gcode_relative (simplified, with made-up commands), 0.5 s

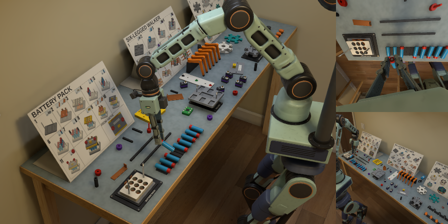R 490 214 130, -20 14 -97, -5 -99 -14, 17. Base. Camera 150 1352 1173, 21 -76 -61, -96 -26 1

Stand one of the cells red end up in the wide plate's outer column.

G91 G1 X10.6 Y52.8 Z30.5 A1.1 B-19.6 C7.1 S0.3
